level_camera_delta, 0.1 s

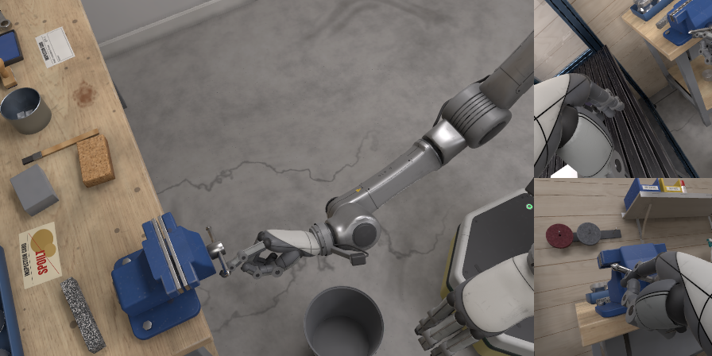R -115 907 294, -64 36 -68, -71 -61 35, 0, tips 27 86 102, 28 112 133, 6 43 72, -11 41 63. L 201 701 179, 0 100 0, 91 0 42, 104, tips 9 10 133, 25 -112 135, 7 -113 135, -11 -113 131. Camera 1821, -8 86 50, 100 9 0

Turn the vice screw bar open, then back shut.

R489474519500500501500t500499501i504507498m501500498r500499500 L500500500
